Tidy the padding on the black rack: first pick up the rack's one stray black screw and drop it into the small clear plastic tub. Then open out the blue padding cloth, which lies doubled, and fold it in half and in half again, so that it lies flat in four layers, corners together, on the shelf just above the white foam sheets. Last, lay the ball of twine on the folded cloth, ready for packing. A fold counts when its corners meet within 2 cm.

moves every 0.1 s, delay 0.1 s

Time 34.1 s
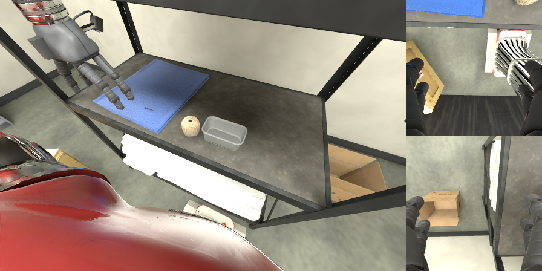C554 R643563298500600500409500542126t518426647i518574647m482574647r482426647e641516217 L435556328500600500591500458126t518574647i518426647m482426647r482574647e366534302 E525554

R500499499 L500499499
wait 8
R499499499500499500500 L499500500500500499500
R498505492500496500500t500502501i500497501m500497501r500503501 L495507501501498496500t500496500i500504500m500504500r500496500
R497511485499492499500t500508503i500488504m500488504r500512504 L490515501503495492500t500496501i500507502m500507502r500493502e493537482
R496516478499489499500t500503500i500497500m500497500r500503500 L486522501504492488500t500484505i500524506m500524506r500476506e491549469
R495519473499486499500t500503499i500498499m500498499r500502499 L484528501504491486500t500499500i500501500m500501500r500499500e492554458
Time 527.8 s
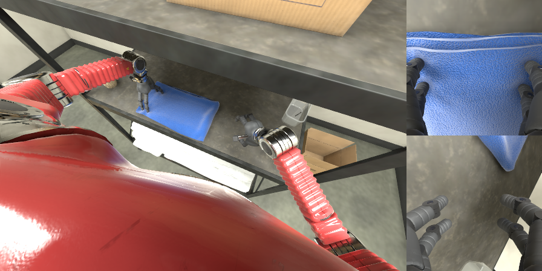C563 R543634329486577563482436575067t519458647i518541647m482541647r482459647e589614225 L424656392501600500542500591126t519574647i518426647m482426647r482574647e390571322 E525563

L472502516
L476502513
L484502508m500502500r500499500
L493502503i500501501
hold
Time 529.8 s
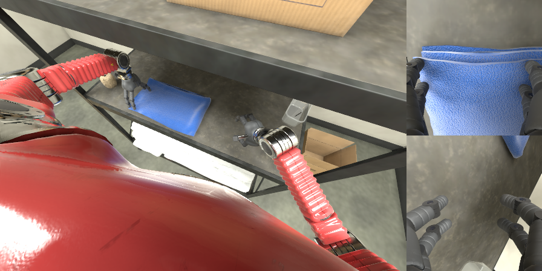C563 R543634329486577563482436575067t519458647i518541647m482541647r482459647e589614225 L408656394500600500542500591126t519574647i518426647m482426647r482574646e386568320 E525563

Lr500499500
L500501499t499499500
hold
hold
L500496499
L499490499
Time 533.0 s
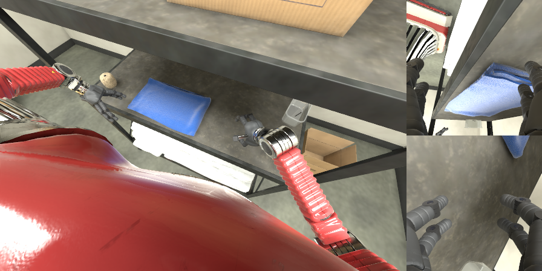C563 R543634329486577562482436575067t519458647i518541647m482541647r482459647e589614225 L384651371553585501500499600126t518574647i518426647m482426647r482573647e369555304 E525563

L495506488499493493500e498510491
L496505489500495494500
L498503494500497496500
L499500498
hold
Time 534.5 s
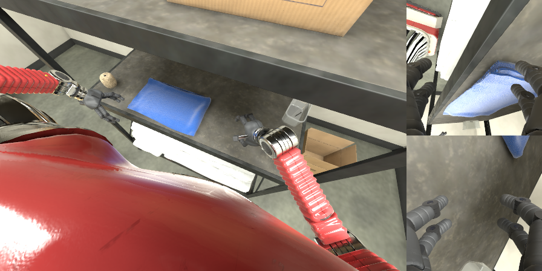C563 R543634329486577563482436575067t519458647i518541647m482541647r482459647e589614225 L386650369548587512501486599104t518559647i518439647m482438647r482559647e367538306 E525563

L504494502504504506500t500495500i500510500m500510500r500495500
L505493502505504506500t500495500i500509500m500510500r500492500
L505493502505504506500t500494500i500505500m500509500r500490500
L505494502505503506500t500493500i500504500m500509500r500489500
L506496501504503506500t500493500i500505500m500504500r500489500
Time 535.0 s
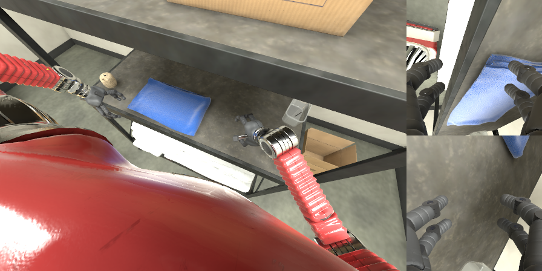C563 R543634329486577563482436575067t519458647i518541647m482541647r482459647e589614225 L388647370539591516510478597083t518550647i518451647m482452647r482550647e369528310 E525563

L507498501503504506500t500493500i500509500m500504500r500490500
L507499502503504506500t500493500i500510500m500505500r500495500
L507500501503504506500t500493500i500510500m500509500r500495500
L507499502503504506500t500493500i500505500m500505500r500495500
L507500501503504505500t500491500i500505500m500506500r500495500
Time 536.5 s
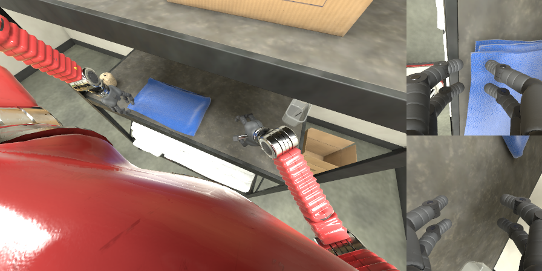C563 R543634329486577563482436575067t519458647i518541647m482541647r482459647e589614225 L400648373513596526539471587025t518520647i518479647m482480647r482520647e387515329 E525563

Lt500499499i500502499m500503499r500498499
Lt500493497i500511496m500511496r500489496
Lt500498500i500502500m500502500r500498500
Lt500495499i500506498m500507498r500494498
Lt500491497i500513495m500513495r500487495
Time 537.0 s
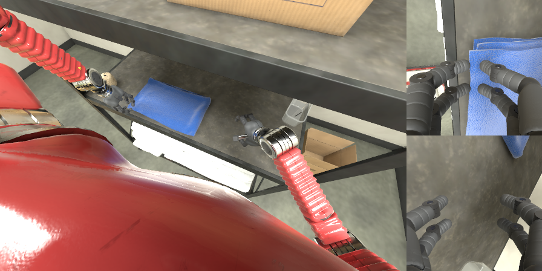C563 R543634329486577563482436575067t519458647i518541647m482541647r482459647e589614225 L400649373513596526540471587010t518513646i518487645m482488646r482512645e387515329 E525563

Lt500502501i500498501m500497501r500502501
Lm500494502
hold
hold
hold
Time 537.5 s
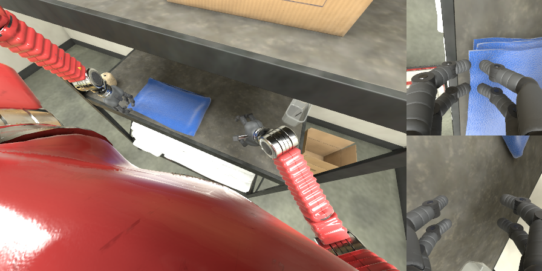C563 R543634329486577563482436575067t519458647i518541647m482541647r482459647e589614225 L400649373513596526540471587012t518515647i518486646m482487646r482514646e387515329 E525563

L500498500
hold
R500498500e501504502 Le502499500
Re502509504 Le502500499
Re502513506 L500498499e502500497
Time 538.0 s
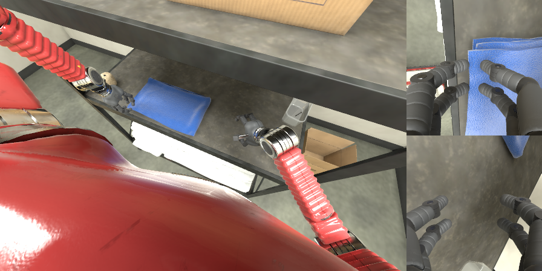C563 R543632329486577563482436575067t519458647i518541647m482541647r482459647e589614225 L400647373512596526539471587013t518515647i518486646m482486646r482514646e388513329 E525563

Re501515507 Le501500496
Re501517508 Le501502495
Re501518510 Le501503494
Re501519511 Le501503494
Re501518511 Le501503493
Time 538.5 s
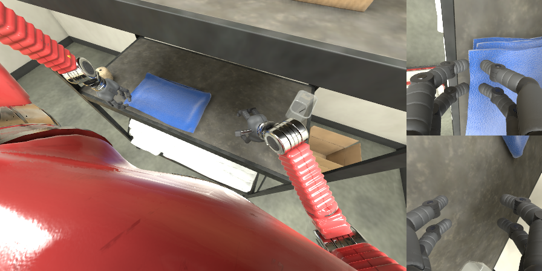C563 R543622329486577563482436575067t519458647i518541647m482541647r482459647e590613230 L400636373513596526539471587013t518515647i518486646m482486646r482514646e388504326 E525563

Re500517511 Le501503494
Re500516510 Le501503494
Re500514509 L499500500e501504495
Re500511507 Le501503496
R499500499e500508505 Le501502497
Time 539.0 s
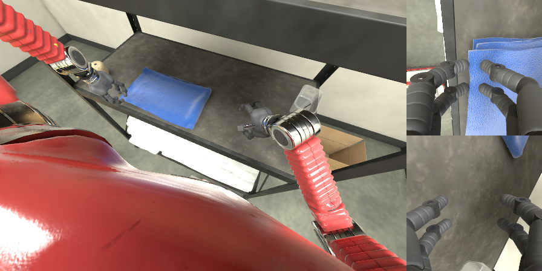C563 R542613328486577563482436575067t519458647i518541647m482541647r482459647e589612234 L399628372513596526539471587013t518515647i518486646m482486646r482514646e388497322 E525563

Re501504502
hold
R500499500
hold
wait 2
L501504499501500501500
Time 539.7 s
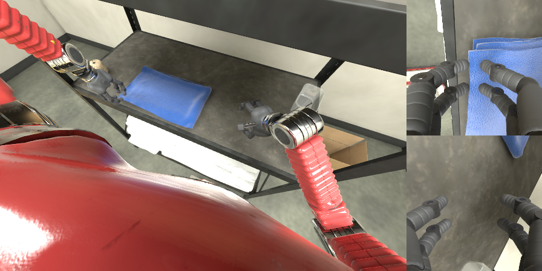C563 R542612328486577563482436575067t519458647i518541647m482541647r482459647e590611235 L399627372513596526540471587013t518515647i518486646m482486646r482514646e388496321 E525563

L501509498501501501500
L501510498
L500509499
L500508499
L500507499
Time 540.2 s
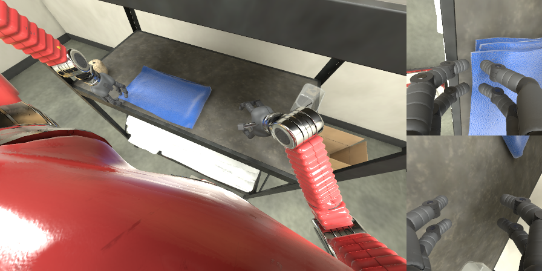C563 R542612328486577563482436575067t519458647i518541647m482541647r482459647e590611235 L400632372512596527541471587013t518515647i518486646m482486646r482514646e389500324 E525563

L500504500
hold
hold
hold
L500499501
L501499503
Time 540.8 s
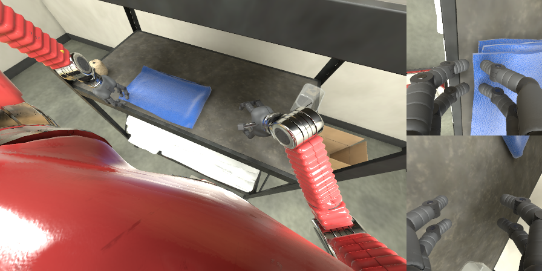C563 R542612328486577563482436575067t519458647i518541647m482541647r482459647e589611235 L400633372512596527541471587013t518515647i518486646m482486646r482514646e389501324 E525563

L500499504
L499498504
L499498503
L499499503
L499499503
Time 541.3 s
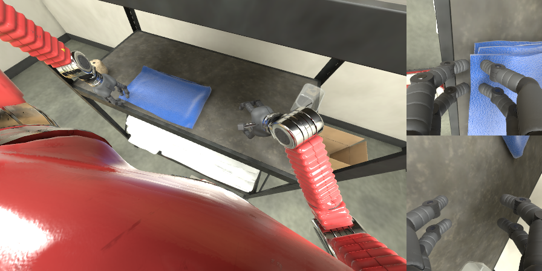C563 R542612328486577563482436575067t519458647i518541647m482541647r482459647e590611235 L400633374512596527541471587013t518515647i518486646m482486646r482514646e389502325 E525563

L499499504
L499499504
L499499503
hold
hold
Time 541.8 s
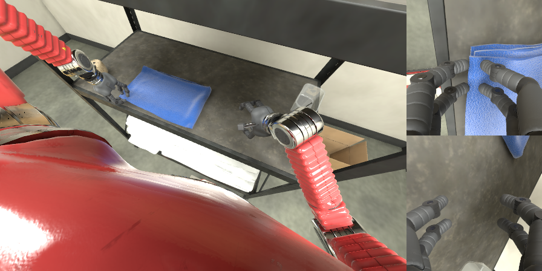C563 R542612328486577562482436575067t519458647i518541647m482541647r482459647e589611235 L399633376512596527541471587013t518515647i518485646m482486646r482514646e389502325 E525563

hold
Lt500502500i500498500m500498500r500502500
hold
Lt500503500i500497500m500496500r500504500
Lt500503500i500497500m500496500r500504500
Li500497500
hold
L500499500t500502500i500497500m500497500r500503500
Lt500503500i500497500r500503500
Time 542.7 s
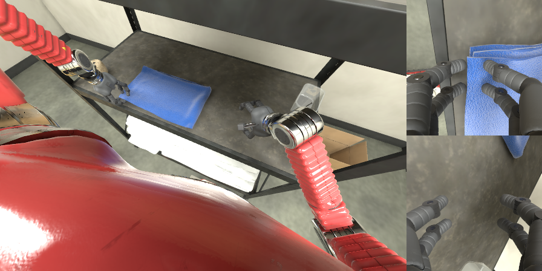C563 R542612328486577562482436575067t519458647i518541647m482541647r482459647e589611235 L399633376512596527541471587022t518519647i518481647m482481646r482519646e389502325 E525563

hold
hold
Lt500503500i500497500m500497500r500503500
Lt500503500i500496500m500496500r500504500
Li500497500r500503500
hold
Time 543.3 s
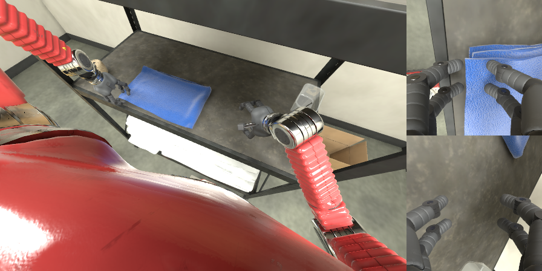C563 R542612328486577562482436575067t519458647i518541647m482541647r482459647e589611235 L399633376512596527541471587032t518524647i518476647m482476646r482524646e389502325 E525563

Lt500503500i500498500m500497500r500502500
Lt500504500i500496500m500496500r500504500
Lm500497500
hold
Lt500502500i500498500m500498500r500502500
Lt500503500i500497500m500496500r500503500
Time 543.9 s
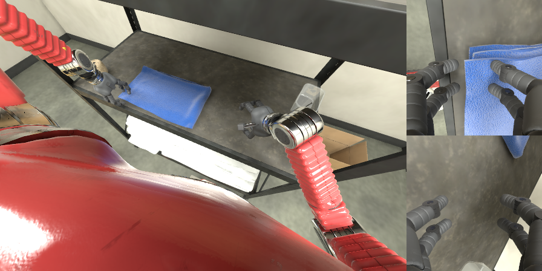C563 R542612328486577562482436575067t519458647i518541647m482541647r482459647e589611235 L399633376512596527541471587041t518529647i518471647m482472646r482529647e389502325 E525563

Li500497500r500503500
hold
Lm500499500
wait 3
L499493499m500501500r500499500
L499488498t500498500i500502500r500498500
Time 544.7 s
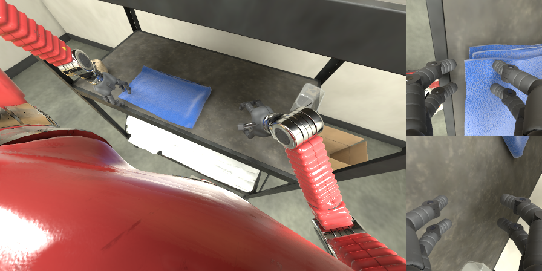C563 R542612328486577562482436575067t519458647i518541647m482541647r482459647e589611235 L399633376512596527541471587047t518531647i518469647m482468646r482531647e389502325 E525563

L499487497501500500500t500497499i500504499m500504499r500496499
L499490497502500499500t500492498i500511498m500510498r500490498
L499495499502500499500t500498500i500502500m500502500r500498500
L500498499502500499500t500496499i500505499m500505499r500495499
L500499499502500499500t500491498i500511497m500511497r500488497
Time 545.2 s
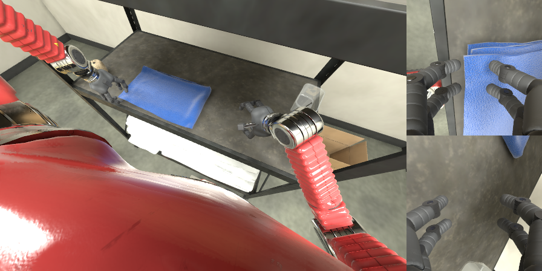C563 R542612328486577563482436575067t519458647i518541647m482541647r482459647e590611235 L399629376513595529540468586035t518526646i518475646m482474646r482525646e387499322 E525563

L499499499503500499500t500500501i500500501m500500501r500500501
L499499499503500499500t500501501i500500501m500500501r500500501
L499499499502500499500i500495502m500496502r500505502
L499499499502500499500t500500501r500502501
L500499499502500499500i500500501m500500501r500500501
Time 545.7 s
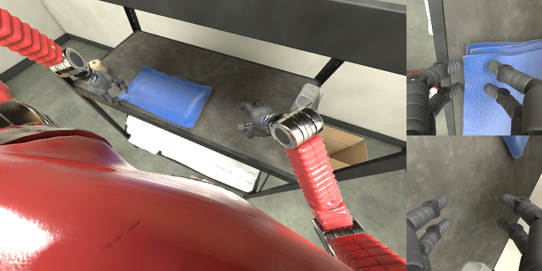C563 R542612328486577562482436575067t519458647i518541647m482541647r482459647e590611235 L399629375515593533540464584031t518524646i518477646m482477646r482523646e384500319 E525563

L500499499503500499500t500498500i500503500m500503500r500497500
L500499499503500499500t500493497i500511497m500510497r500489497
L499498499502500499500t500498500i500502500m500502500r500499500
L499499499502500499500t500496499i500505499m500504499r500495499
L500499499503500499500t500502502i500497502m500497502r500503502
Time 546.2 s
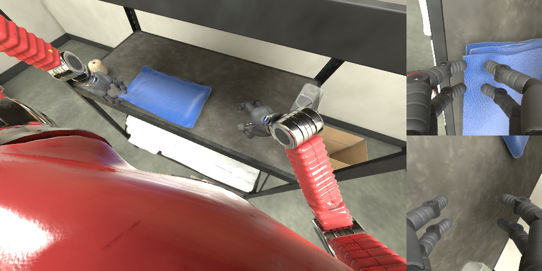C563 R542612328486577562482436575067t519458647i518541647m482541647r482459647e590611235 L399629375516591537539459583022t518520646i518482645m482482645r482518645e381501316 E525563

L499499499503500499500t500498501i500500501m500500501r500500501
L499499499502500498500t500496499i500505499m500505499r500495499
L500499499502500498500t500499500i500501500m500501500r500499500
L500499499502500499500t500498499i500502499m500502499r500498499
L500499499503500499500t500495499i500507498m500506498r500493498
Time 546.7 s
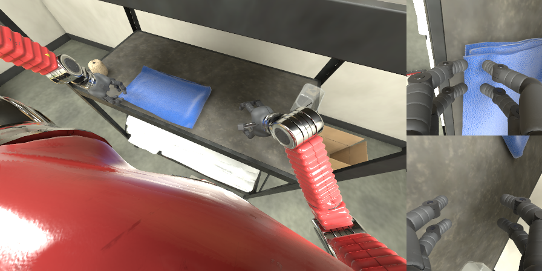C563 R542612328486577562482436575067t519458647i518541647m482541647r482459647e590611235 L399629375519589541538455581017t518518646i518484646m482484646r482516646e377504313 E525563

L499499499503500499500t500498501i500500501m500501501r500500501
L499499499502500499500t500496499i500506498m500506499r500494498
L499500499502500499500t500501501i500498502m500497502r500502502
L500502499502500499500t500498500i500501500m500501500r500499500
L500504499t500492497i500510496m500509496r500490496
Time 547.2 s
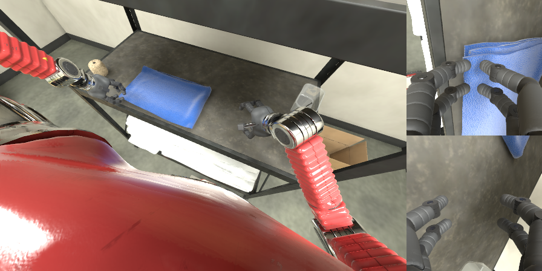C563 R542612328486577562482436575067t519458647i518541647m482541647r482459647e589611235 L398629375521587545537450579011t518514646i518487646m482487646r482513646e374506310 E525563

L499506500t500500501i500498501m500499501r500501501
L500506500t500502501
L500505501i500493503r500507503
L500504501
L500504501
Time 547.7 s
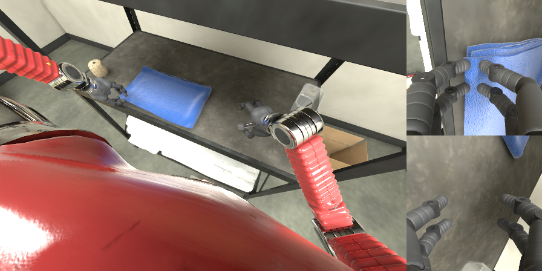C563 R542612328486577563482436575067t519458647i518541647m482541647r482459647e590611235 L398632375521587545537450578012t518514647i518486647m482486647r482514647e373509311 E525563

L501504501
L501504500
L500502500
hold
hold
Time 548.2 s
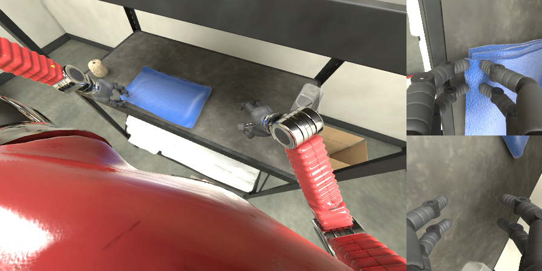C563 R542612328486577562482436575067t519458647i518541647m482541647r482459647e589611235 L399635375521587546537450578012t518514647i518486647m482485647r482514647e373511312 E525563

Lt500502500i500499500m500499500r500501500
Li500498500m500498500r500502500
Lt500502500
hold
Lt500501500i500498500m500499500r500501500
L500498500t500503500i500497500m500498500r500503500
hold
Lr500502500
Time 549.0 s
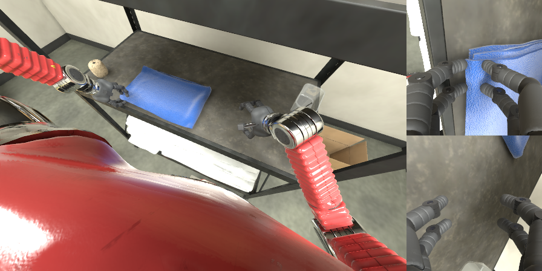C563 R542612328486577563482436575067t519458647i518541647m482541647r482459647e590611235 L399634376521587546537450578020t518518647i518482647m482482647r482518647e373511312 E525563

Lm500498500r500501500
L500498499t500502500i500498500m500497500r500502500
Lt500501500m500498500
Lt500503500i500496500m500497500r500504500
L500498499t500501500i500499500m500499500r500501500
L499497498t500504500i500496500m500496500r500504500
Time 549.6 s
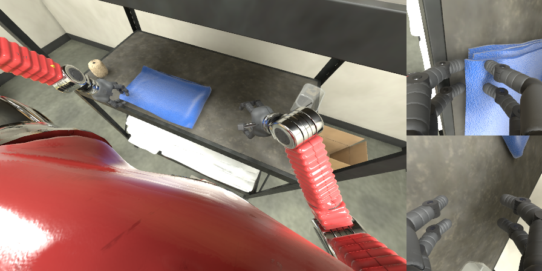C563 R542612328486577562482436575067t519458647i518541647m482541647r482459647e590611235 L399634375521587545537450578027t518521647i518479647m482479647r482521647e374510311 E525563

L499496497t500501500i500499500m500499500r500501500
L499495497t500504500i500496500m500496500r500504500
L498493497t500501500i500499500m500499500r500501500
L499490497t500504500i500496500m500496500r500504500
L499488498t500501500i500499500m500499500r500501500
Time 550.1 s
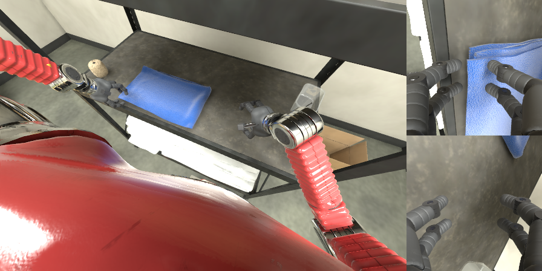C563 R542612328486577562482436575067t519458647i518541647m482541647r482459647e590611235 L398631374521587546537450578033t518525647i518476647m482476647r482524647e373508309 E525563

L500486500t500504500i500496500m500496500r500504500
L500484500t500501500i500499500m500499500r500501500
L500486501t500504500i500496500m500496500r500504500
L500490501t500506500i500493500m500493500r500507500
Lt500507500
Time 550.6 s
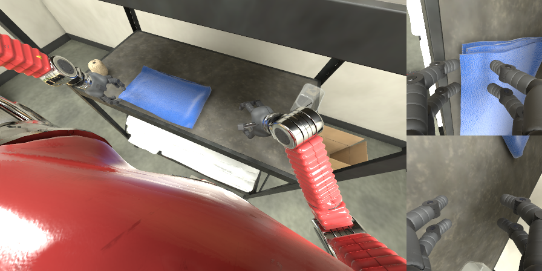C563 R542612328486577563482436575067t519458647i518541647m482541647r482459647e589611235 L398625374521587546537450578043t518530647i518471647m482471647r482529647e374503308 E525563

hold
hold
hold
R504499500501504502500i500501500m500501500r500499500 L492497508500501502500i500498500m500498500r500502500
R508499501502509505500t500498500i500502500m500502500r500498500 L483495517499503504500t500501500
R510499501502512506500m500503500 L478495522498504506500t500504500i500495500m500495500r500505500
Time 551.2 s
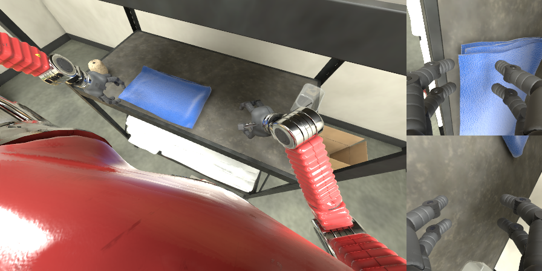C563 R543612328487576564487435575067t519458647i518542647m482541647r482459647e589612233 L396624377519587545539451578053t518534647i518466647m482466647r482534647e374503308 E525563

R511499501502513506500m500502500 L477495523498504506500t500501500i500499500m500499500r500501500
R512498502502514506500t500498500i500502500m500503500r500497500 L476495524498504506500t500504500i500496500m500496500r500504500e500509505
R511499501502513506500m500502500 L478495522498504505500t500501500i500499500m500499500r500501500
R511499501502513506500t500497500i500503500m500503500r500497500 L479496520499503505500t500505500i500495500m500495500r500505500
R511499501502514505500 L483496517499502505500t500507500i500493500m500493500r500507500
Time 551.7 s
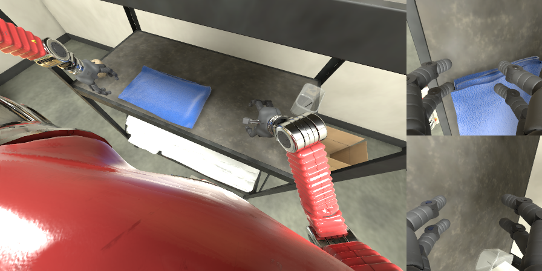C563 R550612329494572569513432573072t519456647i518544647m482544647r482455647e584615228 L384622389514591540549458577060t518538647i518462647m482462647r482538647e375507311 E525563

R512498502502514506500t500497500i500503500m500503500r500497500 L490497510t500510500i500490500m500490500r500510500
R512499502502514506500 L496498503500501501500t500511500i500488500m500488500r500512500
R512499502502514506500t500497500i500503500m500503500r500497500 Lt500511500i500488500m500488500r500512500
R511499501502514506500t500498500 Lt500511500i500488500m500488500r500512500
R512499502502513506500t500497500i500503500m500503500r500497500 Lt500511500i500488500m500488500r500512500
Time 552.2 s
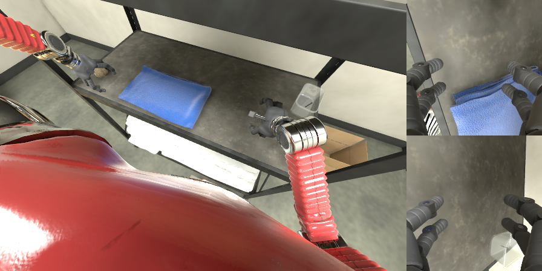C563 R556612331504570571538433564080t519452647i518548647m482548647r482452647e577618226 L380622392511591539552461576089t518553647i518447647m482447647r482553647e375509312 E525563

R512499502502513506500t500499500m500502500 Lt500513499i500488499m500488499r500512499
R512499501502514506500t500497500i500503500m500503500r500497500 Lt500511499i500491499m500490499r500510499
R511498501502514506500t500499500i500502500m500501500r500499500 Lt500506500
R511499502502514506500t500497500i500503500m500503500r500497500 Li500497500m500497500r500503500
R512499502502514505500t500499500i500501500m500501500r500499500
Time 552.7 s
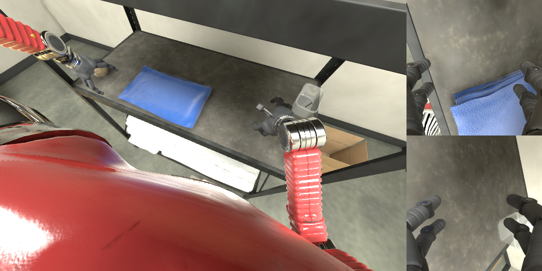C563 R563611332514568572560437549086t519449647i518551647m482551647r482449647e570619225 L380622392511591539552461576119t518568646i518434646m482433647r482567646e375508312 E525563

R511499502502514505500t500497500i500504500m500504500r500496500
R511498502502513506500t500499500i500501500m500502500r500499500
R512498502502514506500t500496500i500504500m500504500r500496500
R511499502502514506500t499499500i500501500m500501500r500499500
R511499502502514506500t499496500i500504500m500504500r500496500
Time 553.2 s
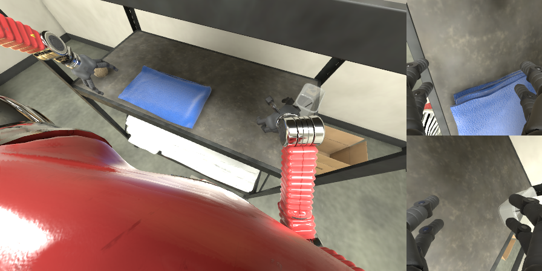C563 R570611333525568569577443529093t519445647i518554647m482554647r482446647e562620227 L380622392511591539552461576120t518568647i518432647m482432647r482568647e375508312 E525563

R511499502502513506500t500499500i500501500m500501500r500499500
R512498502502513506500t500496500i500504500m500504500r500496500e491499506
R512499502502514506500t500499500i500502500m500501500r500498500e491499507
R512498503502514506500t500497499i500504499m500504499r500496499
R513498503502514506500t500499499i500501499m500502499r500498499
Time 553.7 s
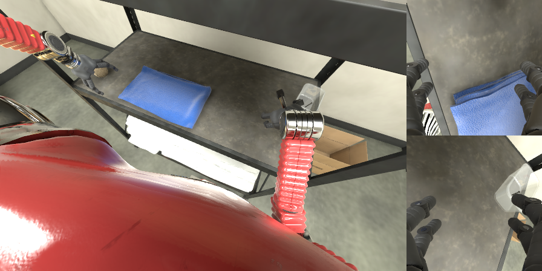C563 R576611334533569564587452506100t518442647i518558647m482557647r482442647e556620231 L380622392511591539552461576120t518568647i518432647m482432647r482568647e375509312 E525563

R516498507503513506500t500496500i500504500m500504500r500496500
R521498512504513506500t500499500i500501500m500501500r500499500
R526496517505513506500t500496500i500504500m500504500r500497500
R528496520505513506500t500499500i500501500m500501500r500500499
R529496521505512506500t500496500i500504500m500504500r500496500e509493522
